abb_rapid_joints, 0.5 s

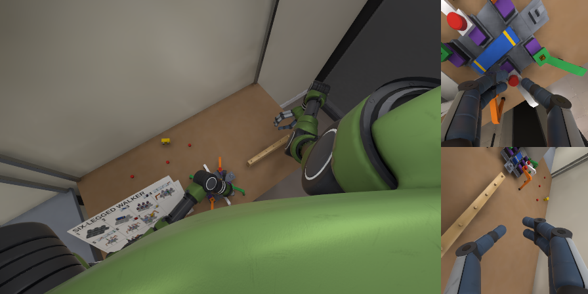R joints 45 25 58 0 -106 -117, 426 -458 183, 1 81 -59, 44 53 73, 27, tips 0 -22 146, 12 21 147, -12 22 147. L joints -55 -15 98 39 -69 105, 203 -70 92, 0 0 -100, -50 -87 0, 21, tips 0 20 145, 12 -19 146, -12 -19 147. Torso joints 845. Base. Camera 87 -21 1006, 36 -12 -93, -32 -95 0
T_ROB_R: MoveAbsJ [45.4,25.4,58.1,0.1,-106.4,-116.7], vmax, fine, tool0;
T_ROB_R: g_MoveTo 26.9;
T_ROB_R: Set_thumb [0.0,-22.5,145.6];
T_ROB_R: Set_index [11.5,21.5,147.2];
T_ROB_R: Set_middle [-11.5,21.6,147.1];
T_ROB_L: MoveAbsJ [-55.4,-14.6,97.7,38.6,-68.6,105.5], vmax, fine, tool0;
T_ROB_L: g_MoveTo 21.5;
T_ROB_L: Set_thumb [0.0,19.7,145.4];
T_ROB_L: Set_index [11.5,-18.8,146.4];
T_ROB_L: Set_middle [-11.5,-19.0,146.6];
Set_torso [845.0];
Set_base [0.0,0.0,0.0];

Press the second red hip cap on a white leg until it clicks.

T_ROB_R: MoveAbsJ [45.4,25.4,58.0,0.1,-106.4,-116.7], vmax, fine, tool0;
T_ROB_R: g_MoveTo 27.1;
T_ROB_R: Set_thumb [0.0,-22.0,145.1];
T_ROB_R: Set_index [11.5,21.6,147.1];
T_ROB_R: Set_middle [-11.5,21.7,147.0];
T_ROB_L: MoveAbsJ [-55.3,-14.6,97.6,38.6,-68.5,105.3], vmax, fine, tool0;
T_ROB_L: g_MoveTo 6.2;
T_ROB_L: Set_thumb [0.0,11.3,145.4];
T_ROB_L: Set_index [11.5,-10.6,146.5];
T_ROB_L: Set_middle [-11.5,-10.8,146.6];
Set_base [0.1,0.1,0.0];
